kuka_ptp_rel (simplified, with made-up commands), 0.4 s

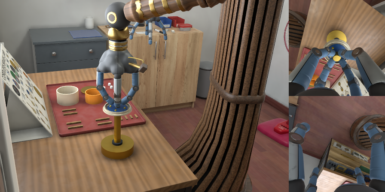R joints 105 105 -123 142 73 -57 -53, 297 -498 160, 0 0 -100, 0 100 0, 195, tips 0 -110 179, 109 0 179, 0 109 179, -109 0 179. L joints 86 98 -108 118 89 -70 -60, 506 519 207, 0 0 -100, 2 100 0, 20, tips 0 19 179, 20 0 178, 0 -20 178, -20 0 179. Torso joints 421. Base. Camera 521 1506 681, -10 -90 -42, -100 9 4

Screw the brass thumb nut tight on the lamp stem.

R: PTP_REL {A1 -0.03, A2 -0.14, A3 -0.14, A4 -0.06, A5 -0.20, A6 0.00, A7 0.05}
L: PTP_REL {A1 0.01, A2 0.04, A3 -0.23, A4 -0.01, A5 -0.05, A6 0.32, A7 -41.38}
L: GRIP(5.3)
SET_torso({t1 1.2})
